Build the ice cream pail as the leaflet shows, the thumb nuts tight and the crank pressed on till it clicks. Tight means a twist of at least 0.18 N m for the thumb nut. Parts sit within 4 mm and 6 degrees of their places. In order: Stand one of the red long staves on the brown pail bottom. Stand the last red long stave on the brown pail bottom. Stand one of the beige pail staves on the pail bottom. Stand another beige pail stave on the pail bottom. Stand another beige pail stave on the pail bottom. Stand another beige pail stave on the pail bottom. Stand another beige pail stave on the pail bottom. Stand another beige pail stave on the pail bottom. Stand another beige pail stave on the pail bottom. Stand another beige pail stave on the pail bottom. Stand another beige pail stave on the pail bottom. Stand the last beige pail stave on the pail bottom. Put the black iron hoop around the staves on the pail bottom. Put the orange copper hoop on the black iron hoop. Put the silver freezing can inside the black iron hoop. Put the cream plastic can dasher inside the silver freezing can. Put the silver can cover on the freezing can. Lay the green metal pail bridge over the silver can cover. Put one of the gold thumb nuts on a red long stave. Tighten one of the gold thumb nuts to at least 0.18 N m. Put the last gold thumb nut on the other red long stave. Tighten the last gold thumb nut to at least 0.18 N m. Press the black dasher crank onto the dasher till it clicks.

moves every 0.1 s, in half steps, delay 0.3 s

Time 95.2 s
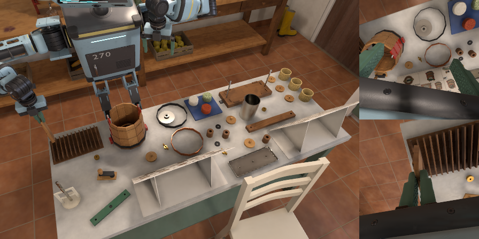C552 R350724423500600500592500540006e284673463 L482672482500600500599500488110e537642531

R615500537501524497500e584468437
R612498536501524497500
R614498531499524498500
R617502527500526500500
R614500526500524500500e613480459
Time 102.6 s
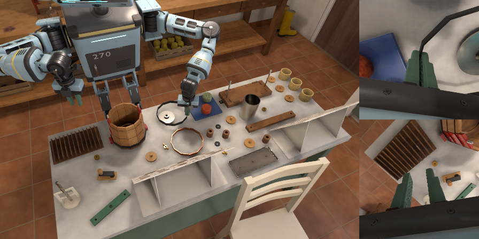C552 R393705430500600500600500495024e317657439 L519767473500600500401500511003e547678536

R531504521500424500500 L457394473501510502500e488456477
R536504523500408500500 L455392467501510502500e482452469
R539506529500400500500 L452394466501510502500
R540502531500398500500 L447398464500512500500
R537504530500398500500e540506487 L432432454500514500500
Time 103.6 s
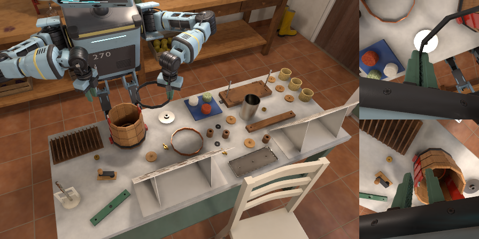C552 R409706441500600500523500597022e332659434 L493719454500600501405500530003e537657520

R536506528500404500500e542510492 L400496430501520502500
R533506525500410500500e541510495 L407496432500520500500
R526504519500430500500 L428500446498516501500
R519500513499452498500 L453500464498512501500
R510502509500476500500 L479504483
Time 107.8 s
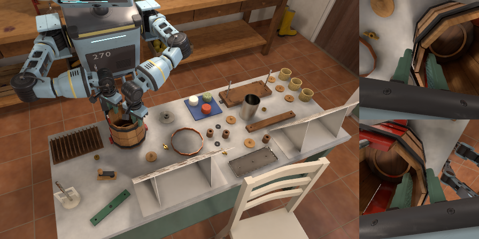C552 R424738450499600500416499554024e351680429 L457738430500600499416501554025e505667488

R504508498
L493506505
R505496496
hold
R505500496 L493504503
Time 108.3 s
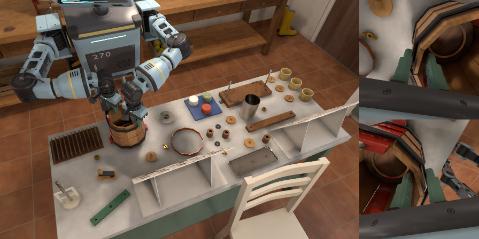C552 R424740450499600500416499553024e350681429 L456739430500600500416500554025e505667488

R505518498 L495522502
R508540499 L495544502
R508552499 L496556502
R507552497e505522502 L496556502
R505540496 L495542502
R502526495 L495526502
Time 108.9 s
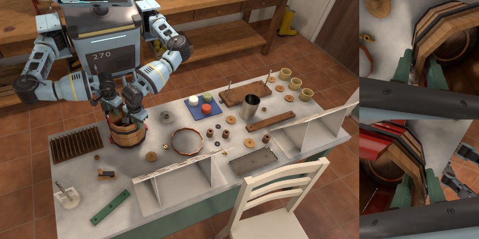C552 R424746450499600500416499554024e351683429 L456746430500600500416500554025e505670487

R502512495 L495514502
hold
hold
hold
R498498501 L502502499
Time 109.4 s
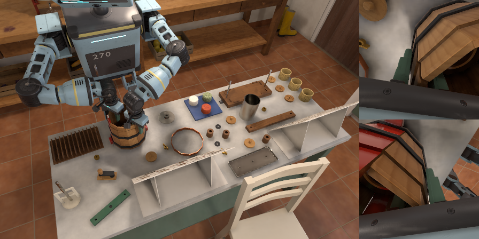C552 R424754450499600500416499554023e351688430 L456753430500600500416500554024e504675486

R491498504 L507502495
hold
R496494502 L504496498
R500474500 L503474501
R504450498 L504444498
R503422501 L504414498
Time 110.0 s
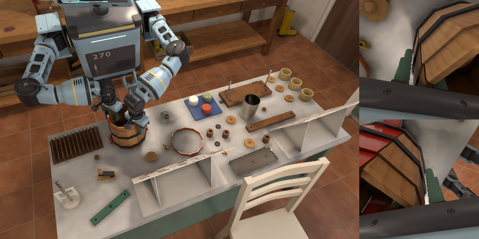C552 R423754450500600500416500554022e350688430 L457754429499600500416500555023e504676486

R499402503 L509398500500494500500
R485400491e482442499 L538414512500466500500
R468410477e461446502 L571448523502436499496
R450426461 L592488532502416499500e566476550
R437438451 L599516535500408500500e566488552
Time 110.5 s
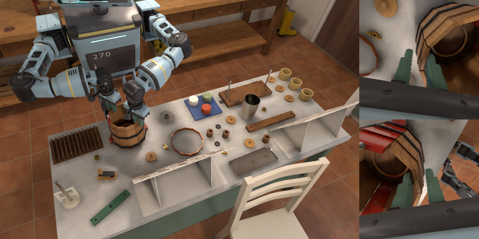C552 R423735450500600499416500554022e349680429 L459734429499600499414500551023e506667488

R431440447 L598538534500408500500e561504550
R429440448 L597552532500410500500e555516546
R433438446 L597554532500412500500e548514545
R436444449 L598554534502412499500e548520549
R451454463 L597546532500412500500e542518547
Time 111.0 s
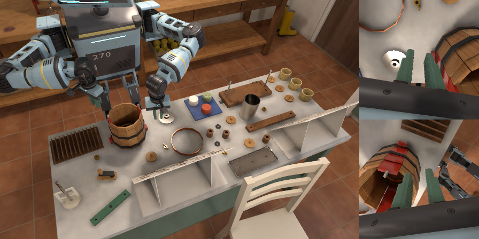C552 R407716439500600500416501554022e333669432 L484736438500600499404500474019e523662500

R466472478 L593550533500412500500e536518543
R484486489 L592550530500416500500
L586548526500424500500
L560546522500448500500
L532536512500472500500
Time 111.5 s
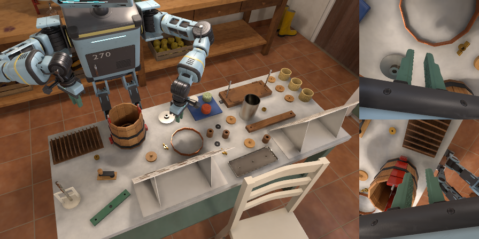C552 R394704429500600500416500554022e319665436 L510749447500600499454499411019e535667513

L511520506500488500500
L503508503
L500500500
R500500500
hold
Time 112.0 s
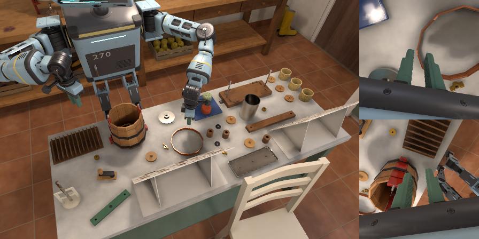C552 R394704429500600500416500554022e319665437 L521759451499600499487499401019e539672519

hold
L502524499
L505550498502500499500
L504564498
L504560498
L500548500
L500532500499500498482
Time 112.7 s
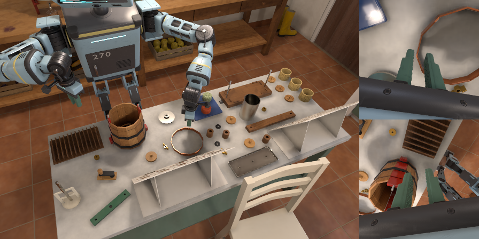C552 R394704429500600500416500554022e319665437 L522764450500600500487500401019e538675517

L500516500
hold
hold
L500498500
L500478500
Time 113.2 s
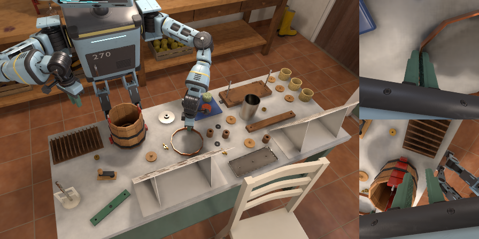C552 R394704429500600500416500554022e319665437 L522775450501600500487500401003e537681515

L501450502e507466510
L497416497498502501500
L489394496498506501500
L474390492498522501500
L455398487500540500500
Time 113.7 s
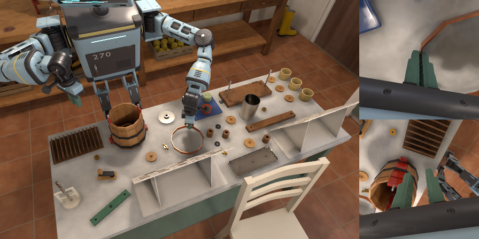C552 R394704429500600500416500554022e319665437 L522768450501600501487501401003e537678516

L443406479500550500500
L436408473500554500500
L434408474500556500500e474456474
R503500501 L436410478499558503500e472456475
R517500514 L433416477499562503500
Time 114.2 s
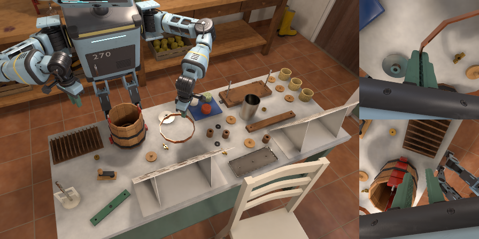C552 R394704429500600500416500554022e319665437 L512740447501600500457500410003e537665517

R536502528 L426428476498568501500
R558508542 L414460472500578500500
R571508552 L402484466500588500500
R578508558 L397500464500594500500
R579508559e583488485 L398502466499594503500
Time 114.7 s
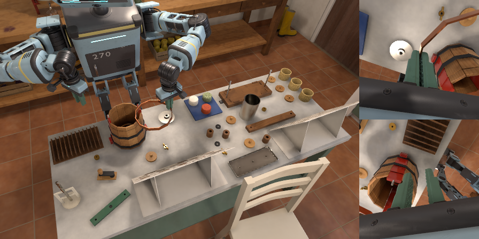C552 R399704433500600500416500554022e322664435 L493719441501600500413500451003e529655510

R568508551e573488492 L401502469499586503500e438508449
R554506539e559494496 L409500472499578503500e439506457
R537504525e540498498 L431500478499558503500
R522506515e523500498 L456506484501536502500
R511502506 L481502491498518501500
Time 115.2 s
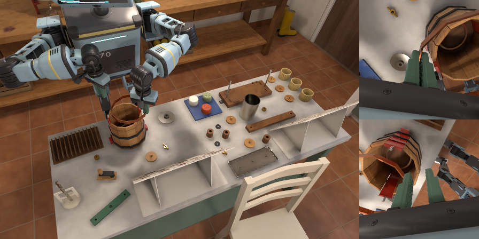C552 R419706447499600500416500554022e343662431 L466719432501600500405501532003e513657494

hold
L501498502501500502500
hold
hold
R499516503 L499496498
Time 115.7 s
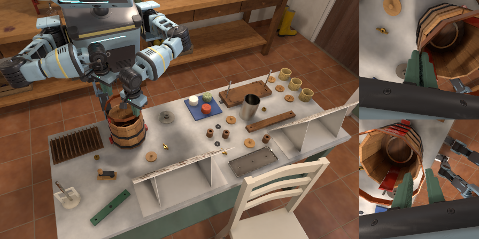C552 R423707450500600500416500554022e349662431 L458719429500600499416501554003e505658489

R501534506 L497494499
R502544505 L497496499
R502546504
R501542502 L500498500
R501534502 L498498501
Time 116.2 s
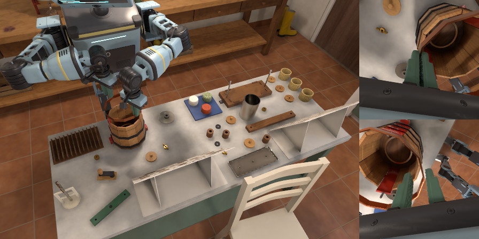C552 R423712451500600500416500554022e349663430 L457719429500600500416500554003e505658489

R509518496 L491496504
R516506491 L486498508500500500514
R512500493 L486498508500500500509
L484500509501502502511
R505498498
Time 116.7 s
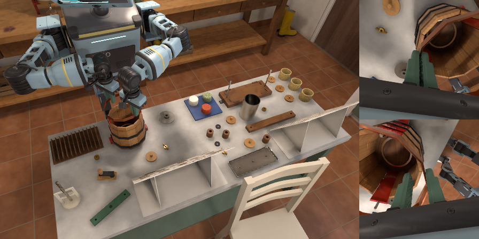C552 R424720451499600500416499554024e350669430 L457718429501600500416501554003e505658489

hold
hold
R502506495 L492510501
R500514491 L489520500
R500520491 L490526502
R504520494e497506499 L491528504
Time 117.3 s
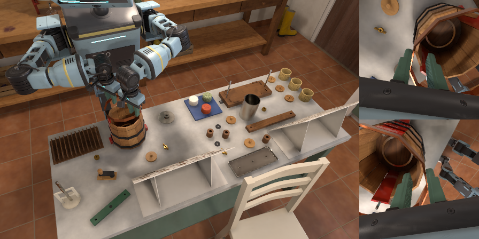C552 R425721450499600500416499554024e352669430 L455718430501600499416501554024e504658489

R505522496e497506499 L492530506
R503520497e497508499 L492530506
R501522497e496512500 L493528505
R503522497e497512499 L493530505
R503522497e497510499 L495528504
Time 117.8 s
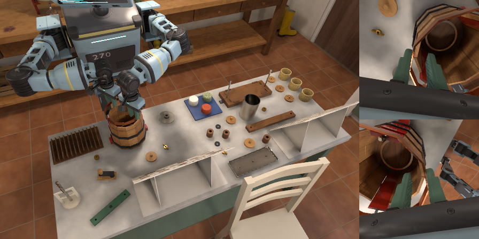C552 R425726449499600500416499553024e351672429 L455725429501600499416501554024e504661488

R503522497 L495528504
R503510497499502498500 L495516502
hold
hold
R503496497499500498500
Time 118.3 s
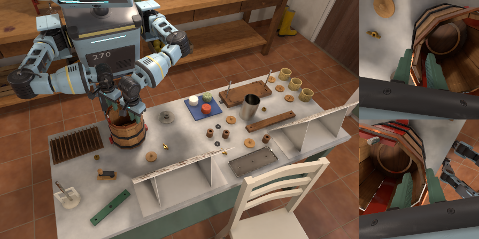C552 R425732449499600500415499553023e351675429 L455732429500600499416501554024e504664488

hold
R505498496 L495502504
R505508496 L495510504
R505518496 L493520505
R504522494 L492524506
R504518494 L492522506
R506510493 L492514506
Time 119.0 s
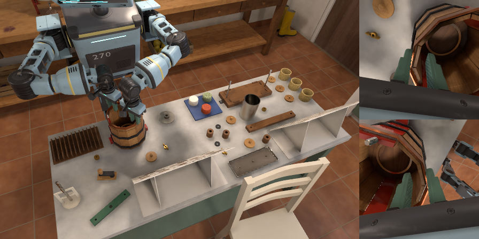C552 R425734450499600501416499554024e351676429 L455733429500600499416501554024e504665487

hold
hold
R497500499 L498502501
R493500503 L505502498
R493500503 L505502498
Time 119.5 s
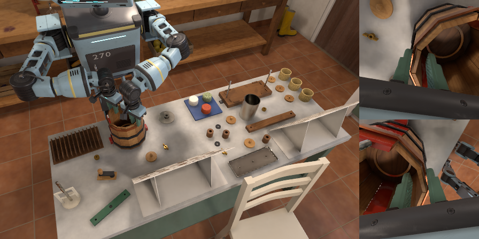C552 R425738449499600501416499554024e351678429 L455737429501600499416501554025e504667487

R497496503 L504498498
R501476502 L500484500
R500454500 L500472500
R502446499 L499468503
R502454499 L499472503
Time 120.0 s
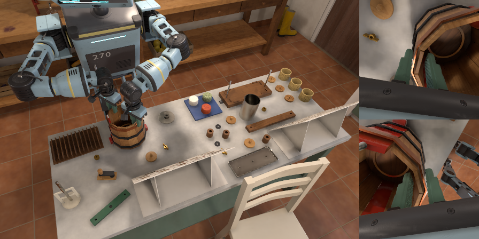C552 R423738450500600500416500554022e349678429 L456737429500600500416500555022e505668487

R502472499 L500482500
L500494500
hold
hold
B501500500
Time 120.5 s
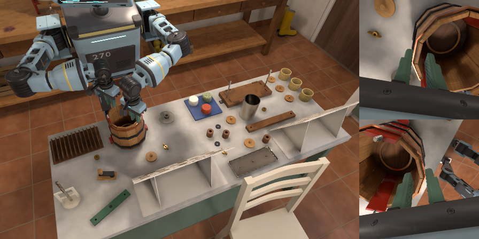C552 R424727450500600500416500554022e350673429 L456730429500600500416500555022e505664488

B509501500
B524502499
B540504499
B548504499
B548504499
R498500501 B540504498
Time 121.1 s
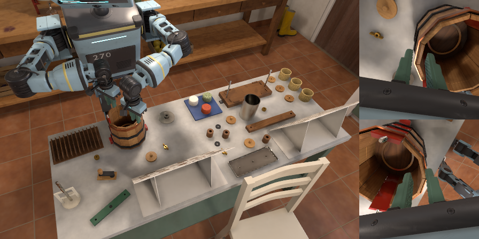C552 R425726447500600499416501554022e352673426 L457730427500600499416501555022e507664484

B524502499
hold
hold
hold
hold
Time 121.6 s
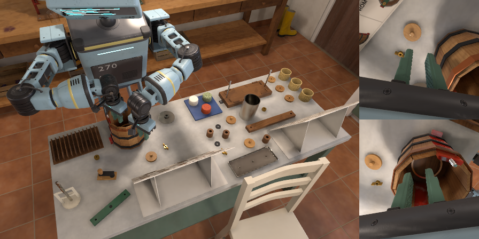C552 R436727425500600501416500554022e361673406 L468731405500600500416500555022e517664464

hold
hold
hold
hold
hold
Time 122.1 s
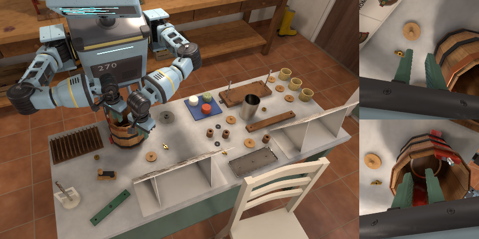C552 R435727427500600500416500554022e361673407 L467731406500600500416500555022e517664464

hold
R493488484 L523502512500496500540
R482476464 L549502527500490500540
R472462447 L577500536500484500540
R466454432 L593500542500480500540
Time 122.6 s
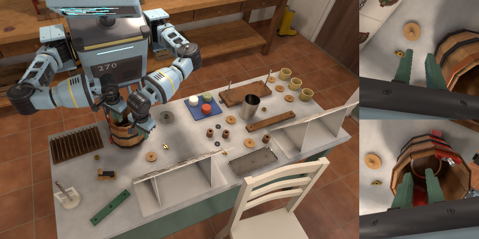C552 R435727427500600500416500554022e361673407 L467731406500600500416500555022e517664464

R464448424 L600504548500478500540
R464446424 L599508552502478499540
R468446427 L601508552502480499526e569498572
R470450432 L601508552500480500500e564498577
R477460447 L599508552500478500500e558502577
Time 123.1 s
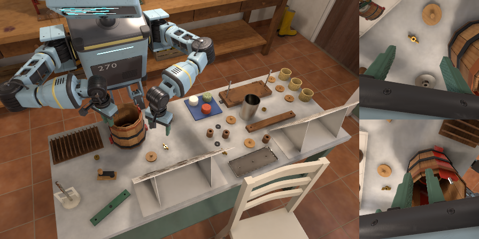C552 R428716412500600500416500554022e351669408 L487731416500600499409500542082e534663476

R484474463 L599506552502478499500e552506578
R492486482 L599504552502480499500e545506578
R498496495 L598506553500480500500e539506579
L598508555500478500500
L601508556500478500500
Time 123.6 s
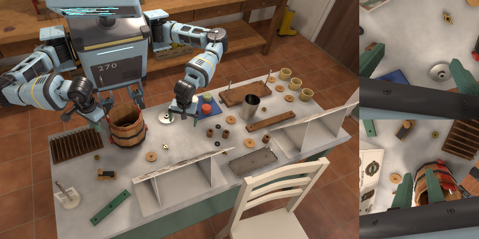C552 R421705396500600500416500554022e346665409 L514733430500600499403500523108e551664497

L604510557502480499500
L602508553502480499500
L600504550502478499500
L600502550500478500500
L599502552500478500500e506504554
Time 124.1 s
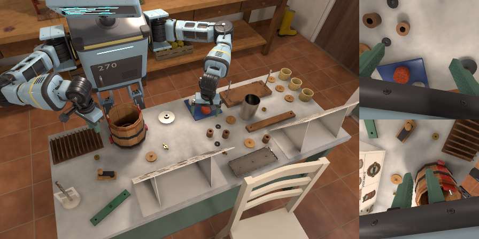C552 R421704395500600500416500554022e346664409 L542735445500600499400500504108e560667519

L600502554500478500500
L601502552500480500500
L602506549502480499500
L602510549502478499500
L600510550499478498500
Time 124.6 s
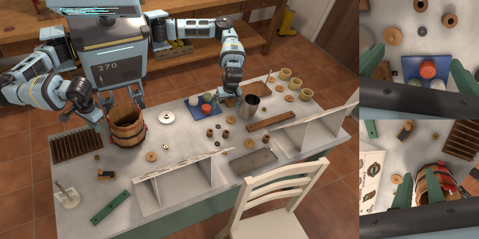C552 R421704395500600500416500554022e346665409 L569736459499600500401499483108e563670535

L596506550499480498500
L588502547499482498500
L571502539502484499500
L551502528502488499500
L527500512
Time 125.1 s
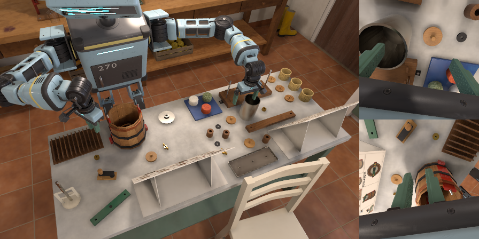C552 R421704395500600500416500554022e346664409 L596738472499600500407499464108e563673541

L508500503
hold
hold
L501516502e500498500
L499532503
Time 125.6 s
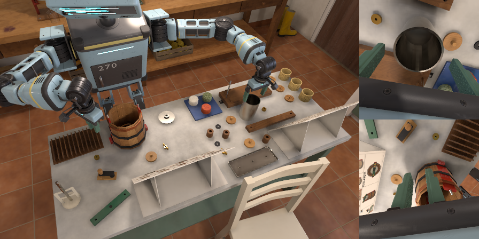C552 R421704395500600500416500554022e346664409 L608738479499600500410500456108e563674540

L498538501
L498536501
L498530501
L500522500500500500460
L500510500500500500460
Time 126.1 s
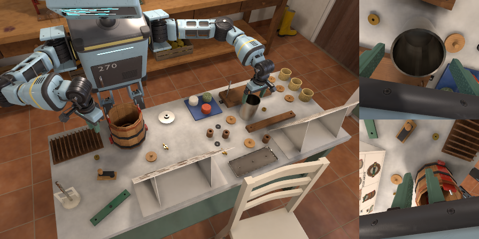C552 R421704395500600500416500554022e346665409 L608744479500600500410500457108e563675540

L500502500499500498460
L500500500499500498490
L501496497500500500490
L501472497500500500490
L500442496
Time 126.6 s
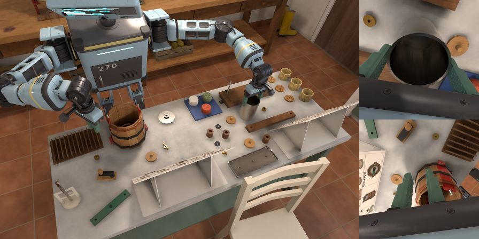C552 R421704395500600500416500554022e346665409 L607748479500600501410500457090e563676540

L494410496
L479394492
L443410484e497476523
L406440476e497484528
L387460471e497492523
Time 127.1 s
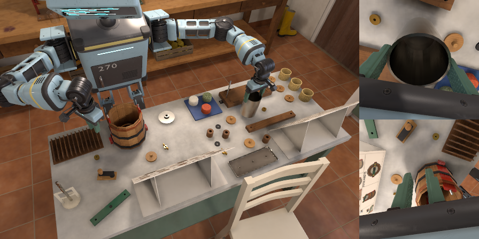C552 R421704395500600500416500554022e346665409 L607737478500600500410500457090e563674541

L383468473501498502500e499496512
L383468473e500492504
L384470474e499488494
L386470474
L388468473
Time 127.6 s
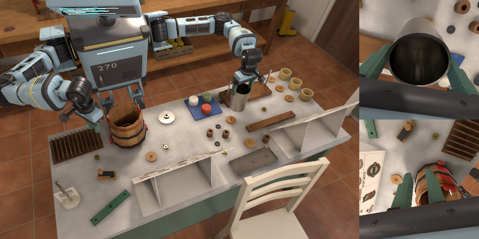C552 R421704395500600500416500554022e346664409 L584721472501600500410501456090e562670546

L389468470
L388468468e499472457
Re498496501 L387468471e494464450
L386466474e492462447
L387470475500498500500e490466441
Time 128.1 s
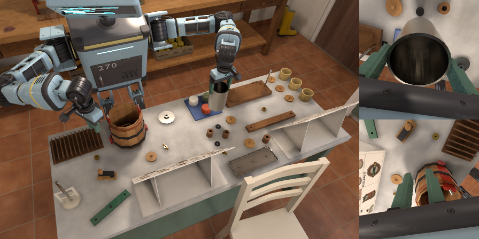C552 R421704395500600500416500554022e346664409 L554713465500600500410501456090e562666541

L388468475e483458436
L388472475e477458427
L389468472e472456425
L389470470e463454420
L387468471e453452418
